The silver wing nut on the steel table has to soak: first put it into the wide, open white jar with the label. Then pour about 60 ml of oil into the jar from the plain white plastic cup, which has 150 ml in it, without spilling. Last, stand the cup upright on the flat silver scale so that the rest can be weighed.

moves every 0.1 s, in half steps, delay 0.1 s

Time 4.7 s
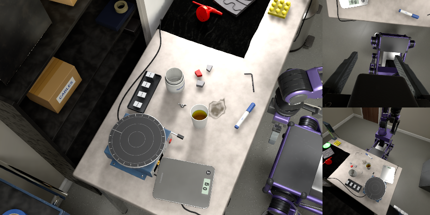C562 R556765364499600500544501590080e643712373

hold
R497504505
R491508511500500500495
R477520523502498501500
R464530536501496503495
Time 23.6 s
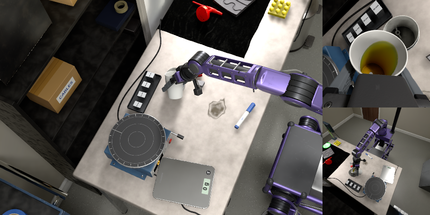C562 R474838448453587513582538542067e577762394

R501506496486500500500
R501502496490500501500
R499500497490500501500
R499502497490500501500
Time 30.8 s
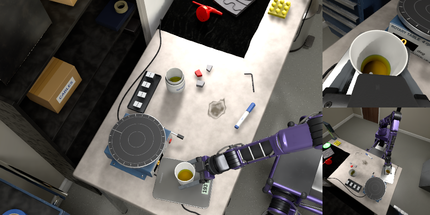C562 R477851356418557492491500600066e586747353

hold
hold
hold
hold
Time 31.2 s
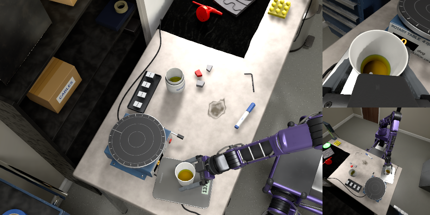C562 R477851356418557492490500600080e586747353

hold
R509494501
R522486503
R541470503
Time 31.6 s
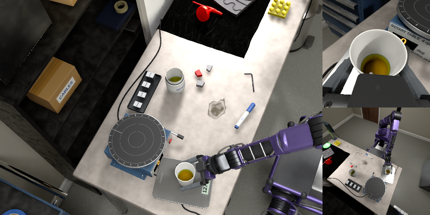C562 R480850356418557492490500600080e587745353

R554460505
R563448506
R563444506
R557436504
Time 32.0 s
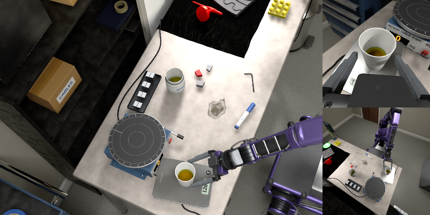C562 R492839357418557492491500600080e598734355

R545436504
R529450503
R518468502
R507486500
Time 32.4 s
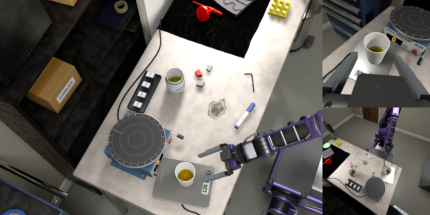C562 R500829358418557492491500600080e609726358

hold
hold
R499500502
hold
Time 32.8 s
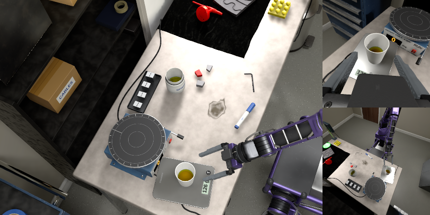C562 R500828358418557492491500600080e610725358

R500500500
hold
hold
hold
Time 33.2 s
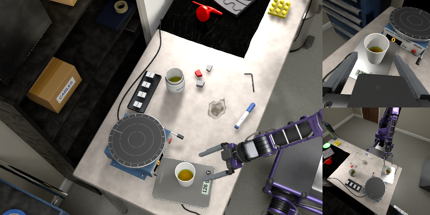C562 R500828358418557492491500600080e610725358

hold
hold
hold
hold
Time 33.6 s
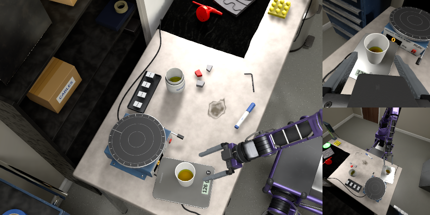C562 R500828358418557492491500600080e610725358

hold
hold
hold
hold
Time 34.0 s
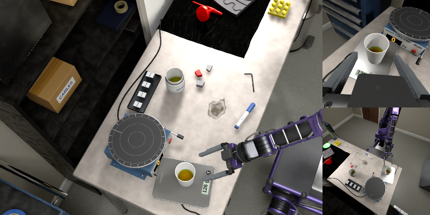C562 R500828358418557492491500600080e610725358

done
